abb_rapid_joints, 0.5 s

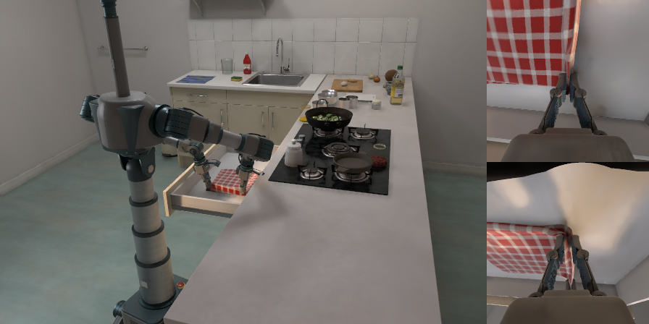R joints 57 44 -90 84 -105 55 -59, 478 -217 801, 5 22 -98, -98 -18 -9, 12. L joints 56 16 -94 84 -127 62 -4, 442 -30 803, 13 -19 -97, -98 -19 -9, 4. Torso joints 478. Base. Camera -1075 -1161 1792, 78 47 -42, 50 -87 -4
T_ROB_R: MoveAbsJ [56.8,43.5,-89.6,84.3,-105.3,55.0,-59.0], vmax, fine, tool0;
T_ROB_R: g_MoveTo 12.1;
T_ROB_L: MoveAbsJ [56.2,15.6,-93.7,83.9,-127.1,62.1,-4.2], vmax, fine, tool0;
T_ROB_L: g_MoveTo 4.4;
Set_torso [478.4];
Set_base [0.0,0.0,0.0];

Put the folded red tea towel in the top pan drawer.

T_ROB_R: MoveAbsJ [57.2,42.0,-89.2,81.5,-104.1,55.4,-60.8], vmax, fine, tool0;
T_ROB_R: g_MoveTo 36.1;
T_ROB_L: MoveAbsJ [56.2,15.6,-93.7,83.9,-127.0,62.1,-4.2], vmax, fine, tool0;
T_ROB_L: g_MoveTo 0.0;
Set_base [-0.1,0.0,0.0];
